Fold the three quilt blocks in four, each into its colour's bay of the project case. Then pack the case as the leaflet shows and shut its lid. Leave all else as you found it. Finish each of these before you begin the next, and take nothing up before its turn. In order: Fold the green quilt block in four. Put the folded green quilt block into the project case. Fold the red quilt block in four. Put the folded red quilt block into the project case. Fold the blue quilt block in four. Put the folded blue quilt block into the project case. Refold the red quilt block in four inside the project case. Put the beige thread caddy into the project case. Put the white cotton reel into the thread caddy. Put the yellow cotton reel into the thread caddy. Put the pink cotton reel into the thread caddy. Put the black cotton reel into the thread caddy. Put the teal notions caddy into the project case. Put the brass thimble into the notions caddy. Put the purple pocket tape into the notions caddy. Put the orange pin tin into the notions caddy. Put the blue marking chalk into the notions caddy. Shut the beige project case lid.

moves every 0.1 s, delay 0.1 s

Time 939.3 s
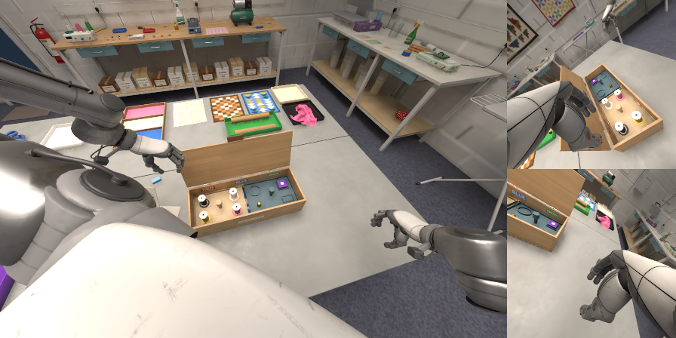C552 R608643293500600492501508600051t513517634i525585635m506585635r489543571e653535219 L425621343500600500404500473043t514479634i525419635m507420635r489419631e376499296 E530553

Lt496526500i501475500m500475501r500536464
Lt496523497i500478497m500475499r500528448
Lr501510461
Lm500493499r501501483
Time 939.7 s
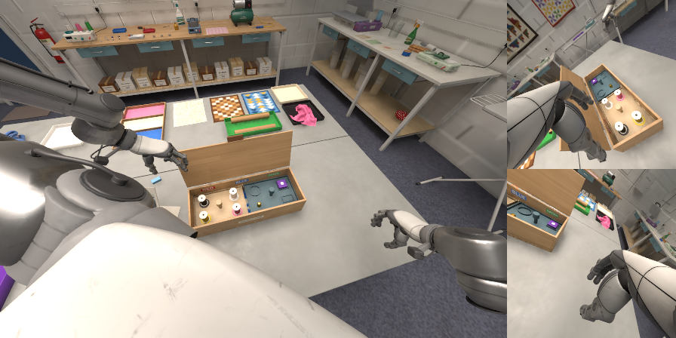C552 R608643293500600492501508600051t513517634i525585635m506585635r489543571e653535219 L425621343500600500404500473095t510504634i526391636m507394636r488456593e376499296 E530553

Lt500502500r501500494
Lr500500496
L501495504t501492501i501499499m500504500
L502489512500501500500t502488501i501502499m500507500e499502500
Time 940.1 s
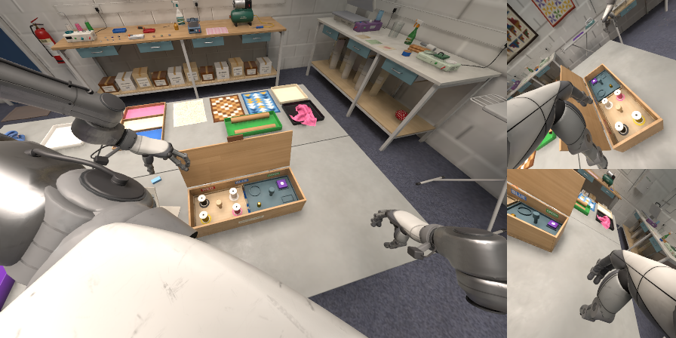C552 R608643293500600492501508600051t513517634i525585635m506585635r489543571e653535219 L425621343500600500404500473104t509510633i525392636m507387635r489457573e376499296 E530553

L503483522500502500500t502488500i500505499m500510500e496505499
L505479531500502500500t502490500i500506499m500510500e496508502
L506479535501502500500t501496500i500507499m500511500
L507483536501502500500t501495500i500508500m500505500
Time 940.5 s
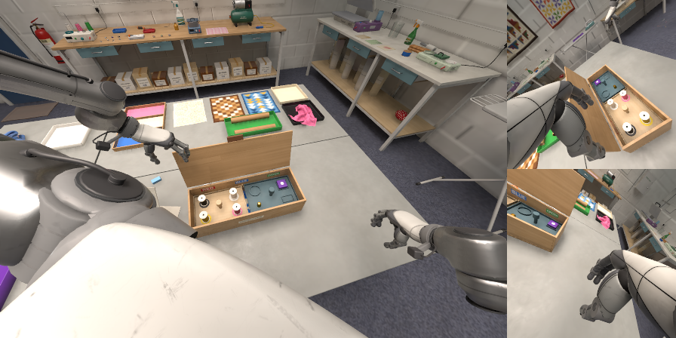C552 R608643293500600493501507600051t513517634i525585635m506585635r489543571e653535219 L427614352500600499403500476081t511496634i525398636m507398635r489456572e375501296 E530553

L508487537501503500500i500504500m500505500
L508492538500504500500t499500500i501500500m500501500
L509496540500505500500t500496500i500502500m500503500r500500499
L511500543501507501500t500499500i500501500m500501500
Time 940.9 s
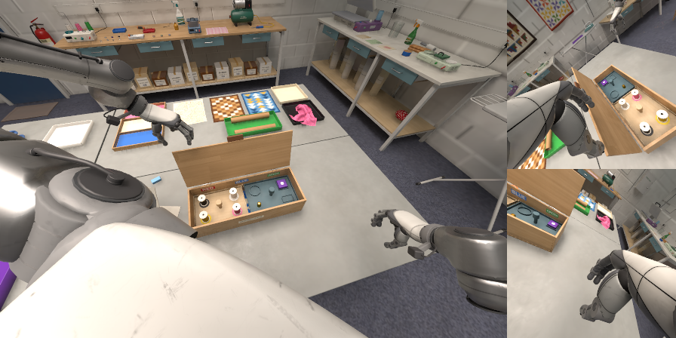C552 R608643293500600493501507600051t513517634i525585635m506585635r489543571e652535219 L430609368500600500402500480071t512492634i526405636m507405635r489456572e375507304 E530553

L512503544501509501500t500498500m500501500
L513504544501509501500t500501500i500502500m500501500
L513505540501508502500r500500501
L512506533501508502500i500501500
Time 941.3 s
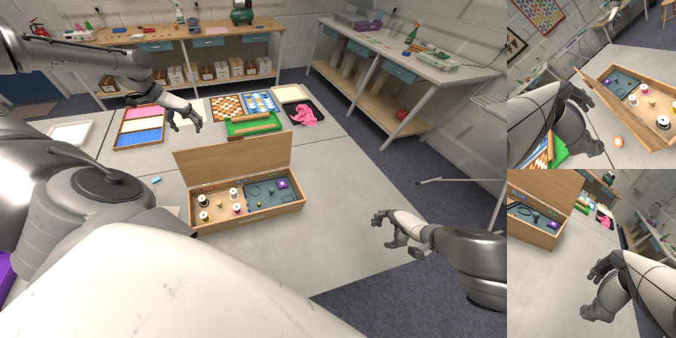C552 R608643293500600492501508600051t513517634i525585635m506585635r489543571e653535219 L435610388499600499400499492068t512490634i526406636m507407635r489456571e377520319 E530553

L510510524501509502500
L508516517501509502500
L506525511501509502500
L505534509501509501500
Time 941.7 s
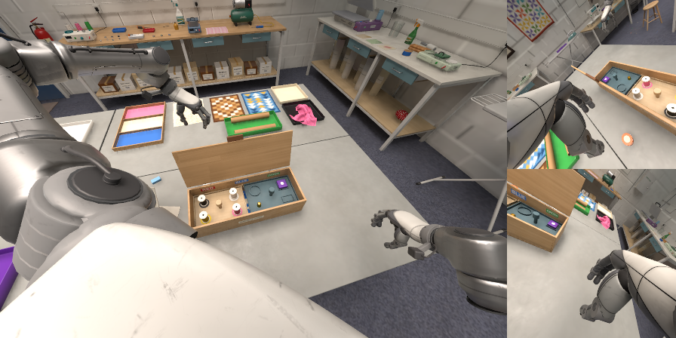C553 R608643293500600492501508600051t513517634i525585635m506585635r489543571e652535218 L439615400496600500400496505067t512491634i526407636m507407635r489456572e383532330 E530553

L505542508501509501500
L505547507501508502500
L504547505501508502500
L504545501501507501500
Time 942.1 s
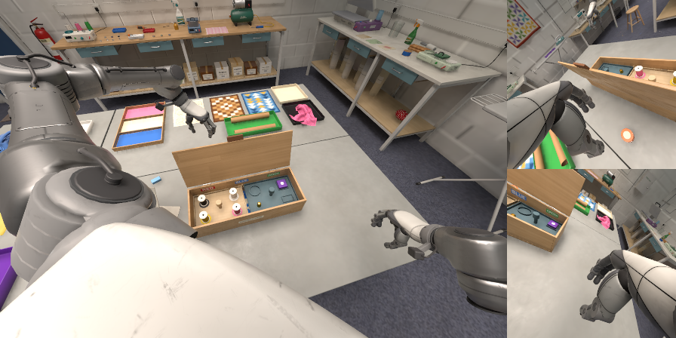C553 R608643293500600492501508600051t513517634i525585635m506585635r489543571e652535218 L441633404495600501402495519067t512491634i526407636m507407635r489456572e389546339 E530553

L504543499501505501500e516527511
L503542497e514525508
L503540496e514525508
L503540494
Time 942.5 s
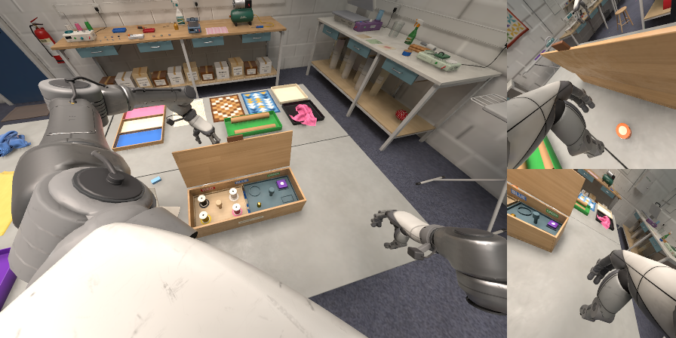C553 R608643293500600493501507600051t513517634i525585635m506585635r489543571e652535218 L443652405494600501404494526067t512491634i526407636m507407635r489456572e395558343 E530553

L503538494
L502540492
L503535492
L503528492
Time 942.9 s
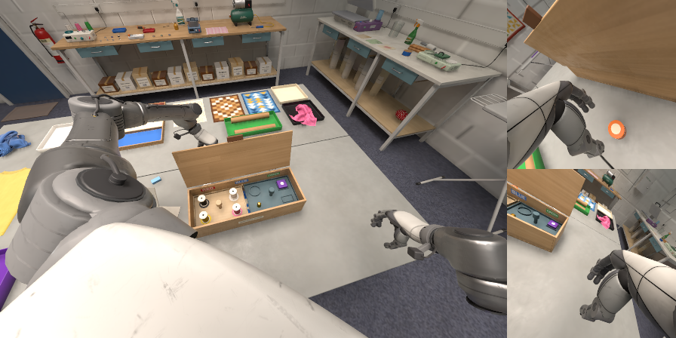C553 R608643293500600492501508600051t513517634i525585635m506585635r489543571e652536218 L444670402494600501404493526067t512491634i526407636m507407635r489456572e399569344 E530553

L502517494
L501507496
L500500498
hold
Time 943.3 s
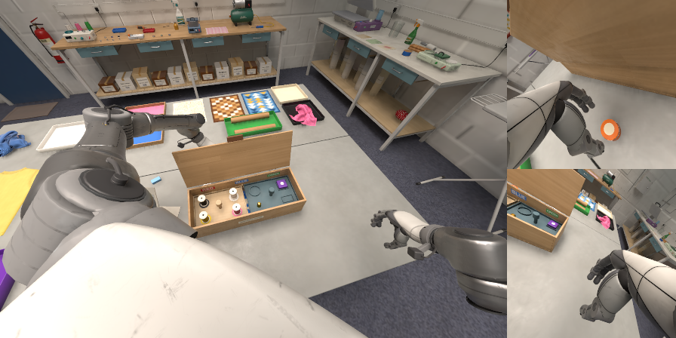C553 R608643293500600492501508600051t513517634i525585635m506585635r489543571e652536218 L444679400493600502404493526067t512491634i526407636m507407635r489456572e401575343 E530553

hold
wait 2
L501498500
hold
L500498499
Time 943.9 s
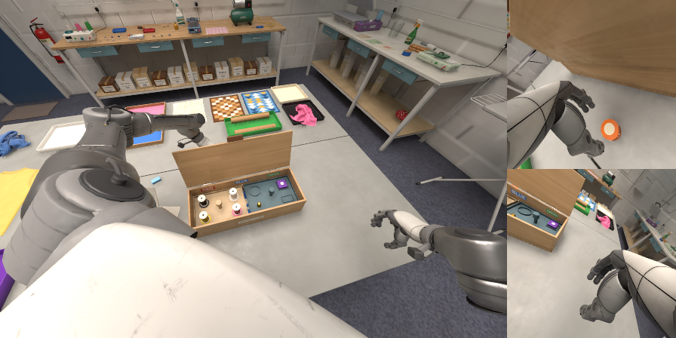C553 R608643293500600492501508600051t513517634i525585635m506585635r489543571e652536218 L445679401493600502404493526067t512491634i526407636m507407635r489456572e401575344 E530553

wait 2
Le505499505
Le507493507
L501498499e510490511
Le511488511
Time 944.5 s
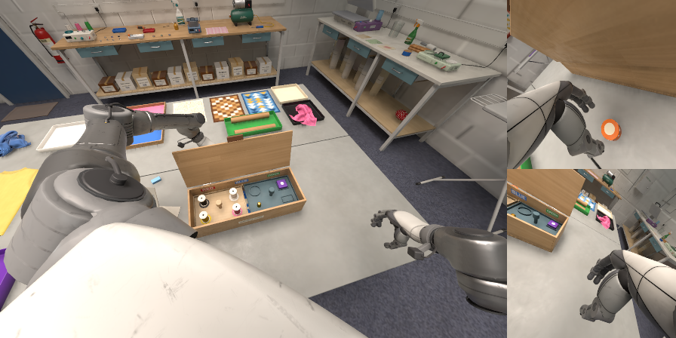C553 R608643293500600492501508600051t513517634i525585635m506585635r489543571e652535218 L445679401493600502404493526067t512491634i526407636m507407635r489456572e402573345 E530553

Le512489511
Le513489511
Le512491509
hold
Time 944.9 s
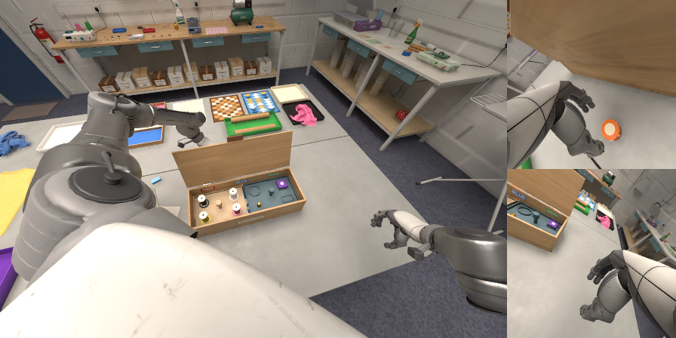C553 R608643293500600492501508600051t513517634i525585635m506585635r489543571e652535218 L445679401493600502404493526067t512491634i526407636m507407635r489456572e406568349 E530553

hold
hold
L500503498
L500507498
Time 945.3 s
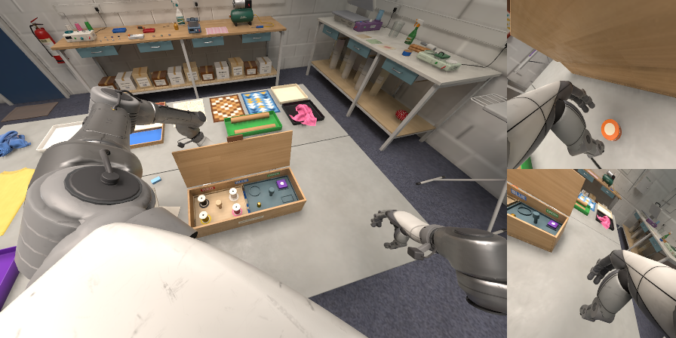C553 R608643293500600492501508600051t513517634i525585635m506585635r489543571e652535218 L445679401493600502404493526067t512491634i526407636m507407635r489456572e407566350 E530553

L500511498
L499514499
L499515498
L500515498
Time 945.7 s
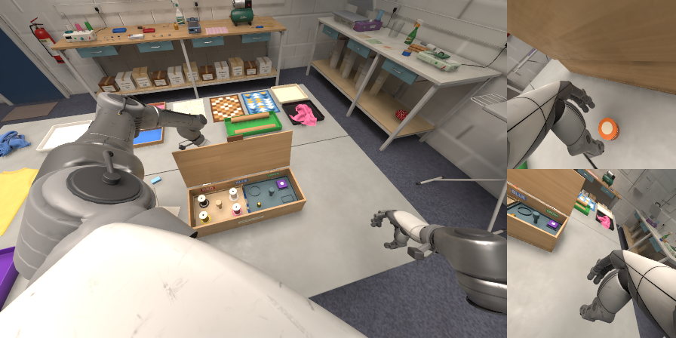C553 R608643293500600492501508600051t513517634i525585635m506585635r489543571e652535218 L444684401493600502404493526067t512491634i526407636m507407635r489456572e409571350 E530553

L500515498
L500515498
L500515498
L500515498
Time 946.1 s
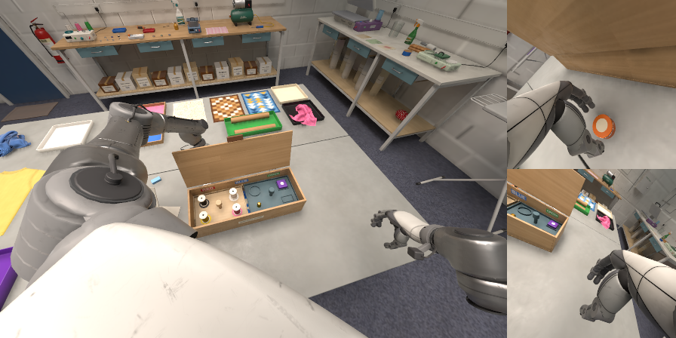C553 R608643293500600492501508600051t513517634i525585635m506585635r489543571e652535218 L444691400494600502404493526067t512491634i526407636m507407635r489456572e412577349 E530553

L500515498
L500514499
L500512499
L500509498
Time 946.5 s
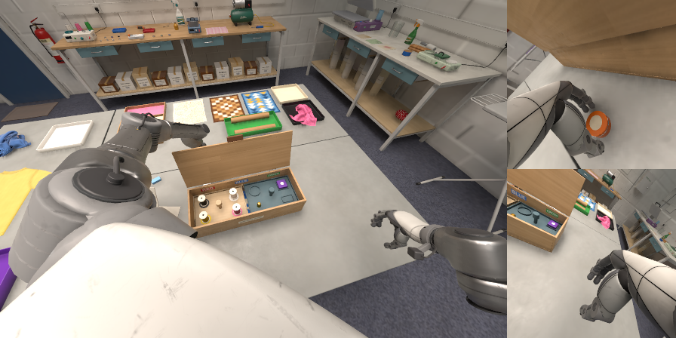C553 R608643293500600492501508600051t513517634i525585635m506585635r489543571e652535218 L444698400494600502404493526067t512491634i526407636m507407635r489456572e417584349 E530553

hold
L500500499
hold
hold
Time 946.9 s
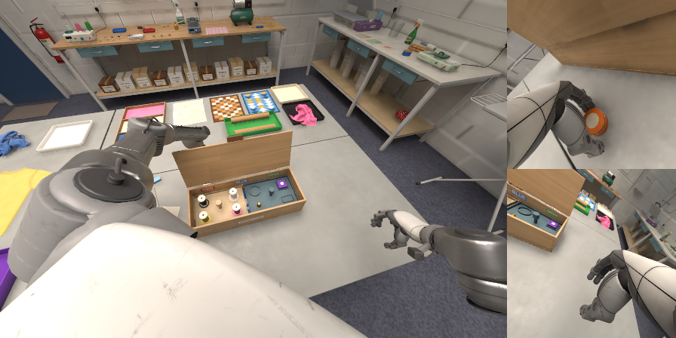C553 R608643293500600492501508600051t513517634i525585635m506585635r489543571e652535218 L444700400493600502404493526067t512491634i526407636m507407635r489456572e419587348 E530553

Lt500498500i500501500m500502500
Lt501495500i500505500m500505500
Lt501492500i500508500m500508500
Lt502490500i500510500m500510500
Lt501491500i500505500m500505500
Lt500497500i500505500m500505500
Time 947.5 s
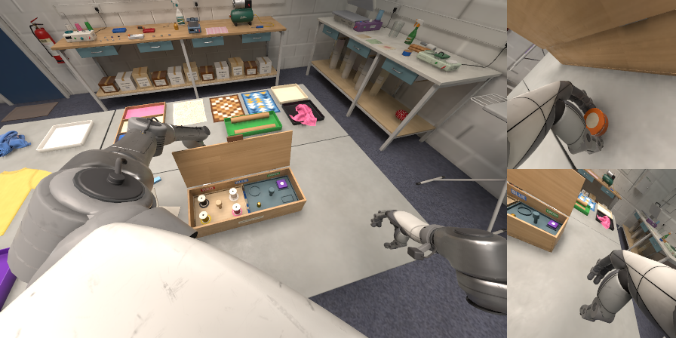C553 R608643293500600492501508600051t513517634i525585635m506585635r489543571e652535218 L444700400493600502404493526051t513483634i526415636m507416636r489456572e419587348 E530553

Lt500501500i500502500m500501500
Lt500496499i500504499m500503499r500500498
Lt500490498i499504499m500504498r500500497
Lt501489498i499504499m500505498r500500497
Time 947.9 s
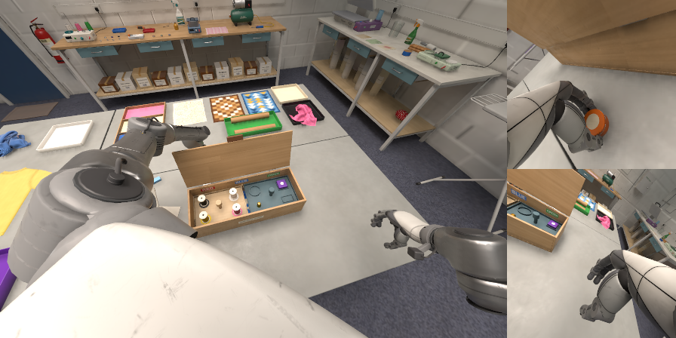C553 R608643293500600492501508600051t513517634i525585635m506585635r489543571e652535218 L444700400493600502404493526047t513482634i526418636m507419635r489456571e419587348 E530553

Lt501489498i499506499m500506499r500500497
Lt500490499r500500497
Lt500490499r500500497
Lt500490499r500499497
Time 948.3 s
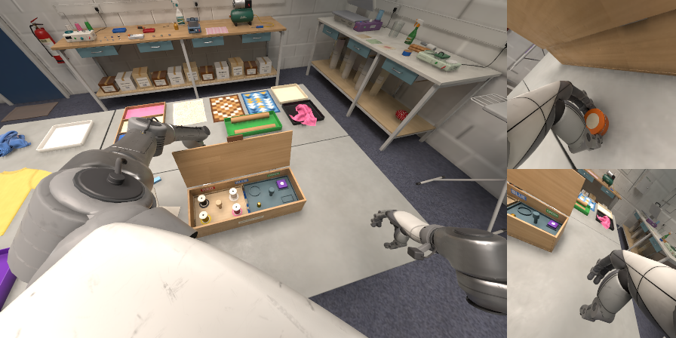C553 R608643293500600492501508600051t513517634i525585635m506585635r489543571e652535218 L444700400493600502404493526044t514480634i526418635m506420635r489456567e419587348 E530553

Lt500489499m500505499r500499497
Lt500489499r500499497
Lt500489499r500499497
Lt500489498
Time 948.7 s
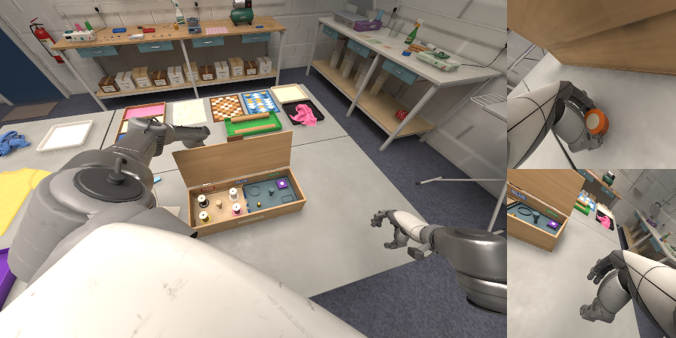C553 R608643293500600492501508600051t513517634i525585635m506585635r489543571e652535218 L444700400493600502404493526044t514480634i526419635m506420635r489455563e419587348 E530553

Lt500489498r500499498
Lt500489498r500499499
Lt500489498
Lt500489498
Lt500489498
L500497499t500489499
L500488500t500489499
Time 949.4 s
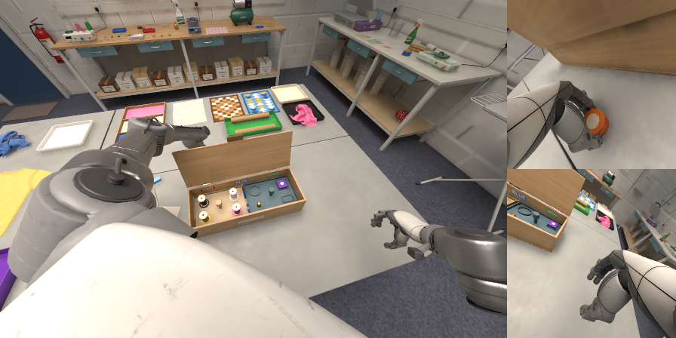C553 R608643293500600492501508600051t513517634i525585635m506585635r489543571e652535218 L444700400493600502404493526044t514480634i526419635m506420635r489454560e419587348 E530553

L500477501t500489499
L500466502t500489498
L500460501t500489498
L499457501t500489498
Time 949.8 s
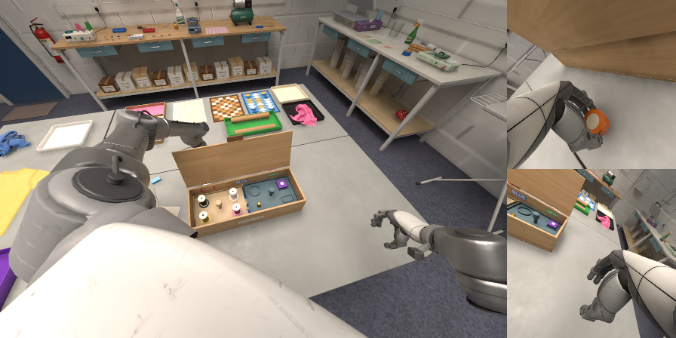C553 R608643293500600492501508600051t513517634i525585635m506585635r489543571e652535218 L444692401493600502404493526044t514480634i526419635m506420635r489454560e413580349 E530553

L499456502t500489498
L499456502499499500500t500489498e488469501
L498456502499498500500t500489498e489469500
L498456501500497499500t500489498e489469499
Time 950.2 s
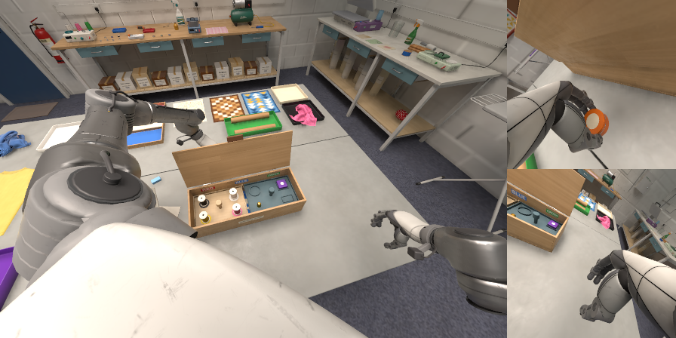C553 R608643293500600492501508600051t513517634i525585635m506585635r489543571e652535218 L444674402493600502403493525044t514480634i526419635m506420635r489454560e404565349 E530553

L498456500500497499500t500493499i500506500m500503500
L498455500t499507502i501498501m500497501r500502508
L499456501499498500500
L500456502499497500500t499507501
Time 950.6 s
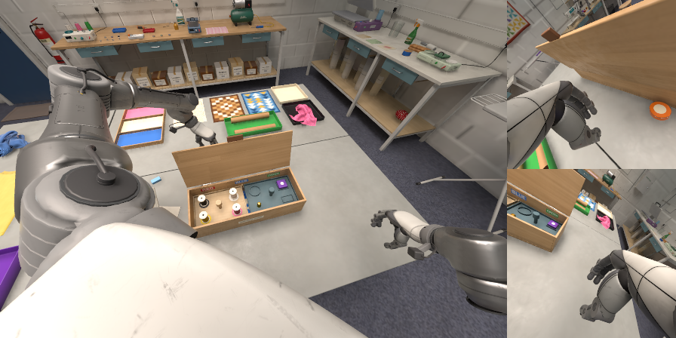C553 R608643293500600492501508600051t513517634i525585635m506585635r489543571e652535218 L443655403493600502403493522029t515470633i525425635m506425635r489455562e398551346 E530553

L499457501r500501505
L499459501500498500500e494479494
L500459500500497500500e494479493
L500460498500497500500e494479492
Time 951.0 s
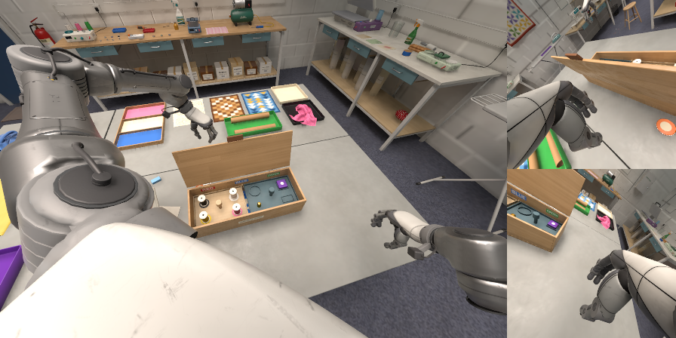C553 R608643293500600492501508600051t513517634i525585635m506585635r489543571e652535218 L442637404493600502402493518039t514477634i526422635m506422635r489457571e394540342 E530553

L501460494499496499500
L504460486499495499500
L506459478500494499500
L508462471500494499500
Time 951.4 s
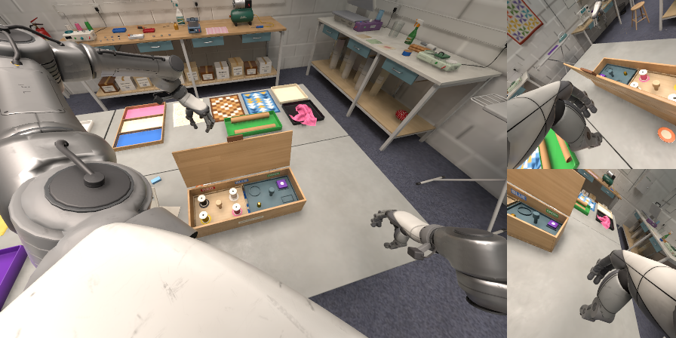C553 R608643293500600492501508600051t513517634i525585635m506585635r489543571e652535218 L443620402494600501401493512039t514477634i526422635m506422635r489457572e389531336 E530553

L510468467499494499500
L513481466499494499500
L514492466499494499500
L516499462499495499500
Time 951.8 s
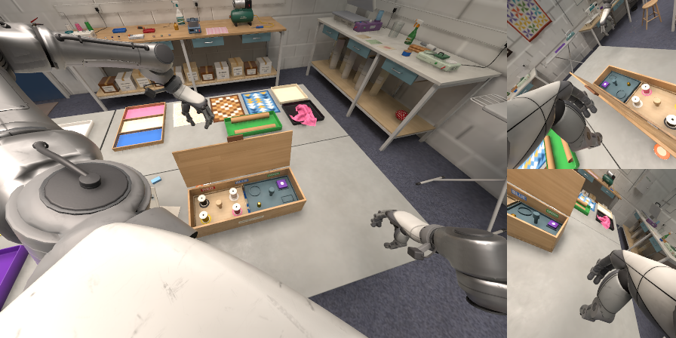C552 R608643293500600493501507600051t513517634i525585635m506585635r489543571e653536219 L447607390494600501400494503039t514477634i526422635m506422635r489457572e381522326 E530553

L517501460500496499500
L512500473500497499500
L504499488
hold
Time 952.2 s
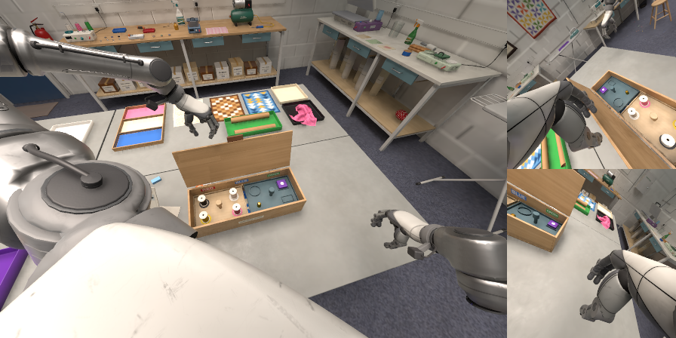C552 R608643293500600492501508600051t513517634i525585635m506585635r489543571e652535219 L454607375495600500400495496039t514477634i526422635m506422635r489457572e378519319 E530553

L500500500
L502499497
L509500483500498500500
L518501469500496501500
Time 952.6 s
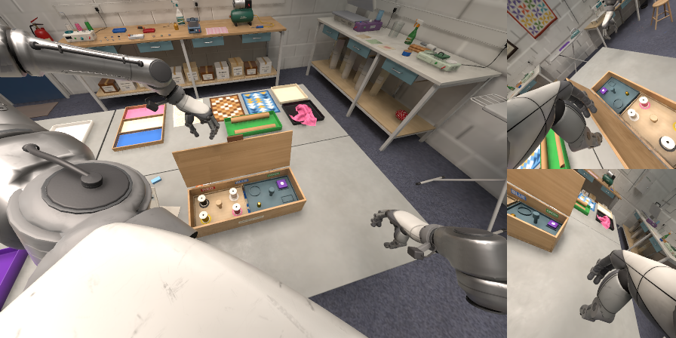C553 R608643293500600492501508600051t513517634i525585635m506585635r489543571e652535219 L454608375495600500400495496039t514477634i526422635m506422635r489457572e378519318 E530553

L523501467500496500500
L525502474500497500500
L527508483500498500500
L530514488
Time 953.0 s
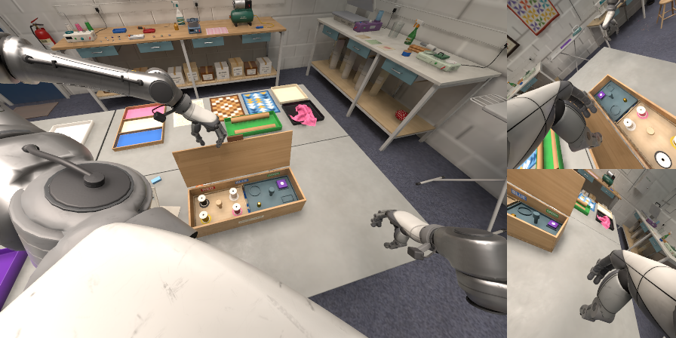C552 R608643293500600493501507600051t513517634i525585635m506585635r489543571e652536219 L463608364494600499401494491039t514477634i526422635m506422635r489457572e377518318 E530553

L531520490
L531525491
L532530491501500500500e519527532
L533533492
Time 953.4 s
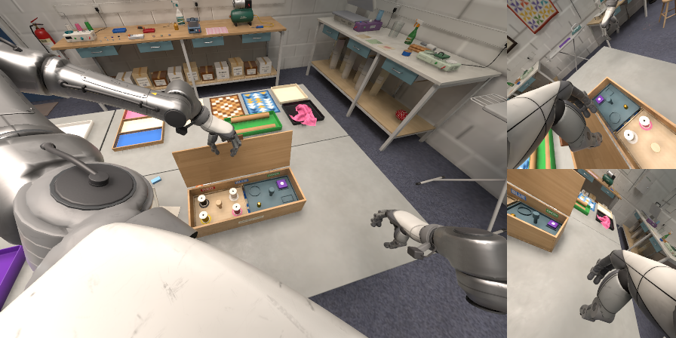C552 R608643293500600492501508600051t513517634i525585635m506585635r489543571e652535219 L476617359494600499401494490039t514477634i526422635m506422635r489457572e381526327 E530553

L532535494501500500500
L529537496
L525537499
L522536500
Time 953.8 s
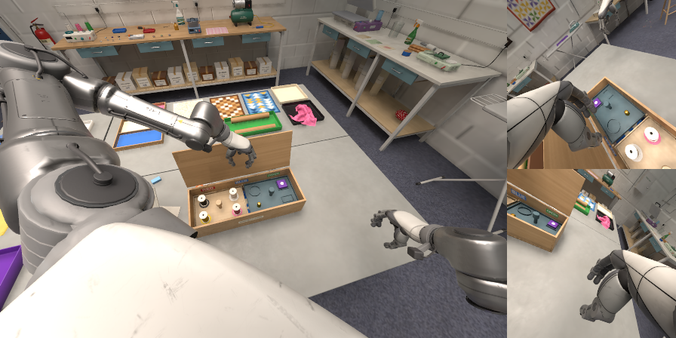C552 R608643293500600493501507600051t513517634i525585635m506585635r489543571e652536219 L490632357493600499401493490039t514477634i526422635m506422635r489457572e391541340 E530553

L520536503
L518537507501500500500
L516539510
L513540511
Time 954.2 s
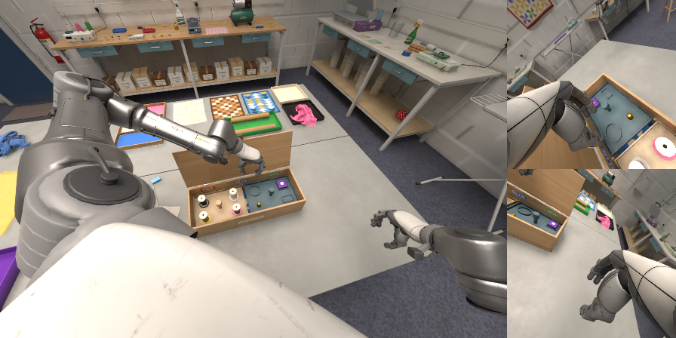C552 R608643293500600493501507600051t513517634i525585635m506585635r489543571e652536219 L499648358493600499401493490039t514477634i526422635m506422635r489457572e399557346 E530553

L508540508
L503541504
L500541501
L499540500
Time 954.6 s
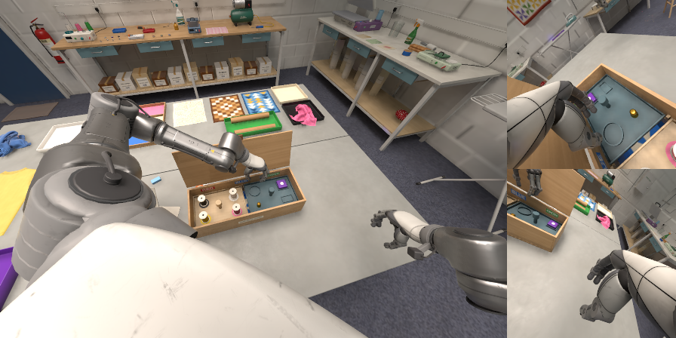C553 R608643293500600492501508600051t513517634i525585635m506585635r489543571e652536218 L503665361493600499401493490039t514477634i526422635m506422635r489457572e405571348 E530553

L499534500
L499525500
L499513500
L499504499
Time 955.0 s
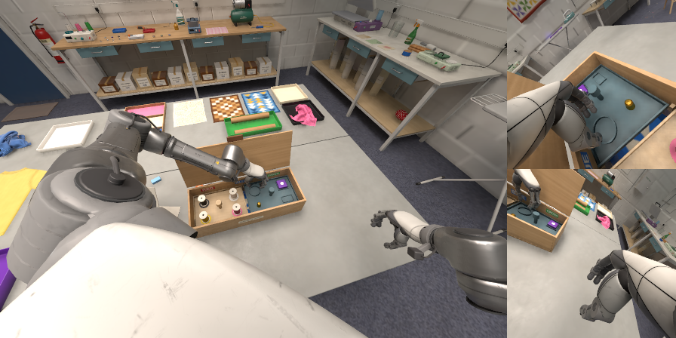C552 R608643293500600493501507600051t513517634i525585635m506585635r489543571e652536218 L504680362493600499401493490039t514477634i526422635m506422635r489457572e409581346 E530553

hold
hold
L499488500t500502500i500498500m500498500
L499477500t499505500i500494500m500494500
